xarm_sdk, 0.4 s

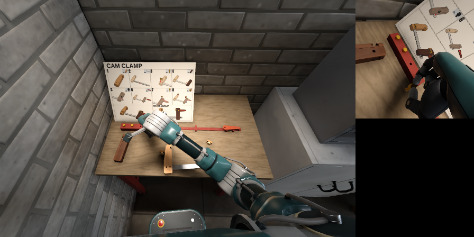R 477 104 70, -1 2 -100, 88 47 0, 2, tips 18 34 106, 18 56 108, 7 44 63, -10 42 57, -22 42 51. Base. Head -5 55. Camera 125 -8 676, 57 -5 -82, -8 -100 0
arm.set_servo_cartesian([477.3, 103.7, 69.9, -179.9, -1.1, 118.0])
arm.set_gripper_position(14)
arm.move_thumb(18.1, 33.8, 106.3)
arm.move_index(18.5, 56.4, 108.0)
arm.move_middle(6.7, 44.4, 63.4)
arm.move_ring(-9.6, 41.9, 56.7)
arm.move_little(-21.9, 41.8, 50.9)
base.move(0.0, 0.0, 0.0)
head.move(-4.7, 55.2)

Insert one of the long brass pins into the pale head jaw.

arm.set_servo_cartesian([394.6, 50.7, 68.9, -179.3, -1.9, 100.2])
arm.set_gripper_position(0)
arm.move_thumb(18.1, 36.7, 104.2)
arm.move_index(18.8, 52.1, 105.8)
arm.move_middle(6.8, 44.5, 63.2)
arm.move_ring(-10.6, 42.8, 55.8)
arm.move_little(-21.6, 41.6, 51.2)
base.move(-0.1, 0.0, 0.0)
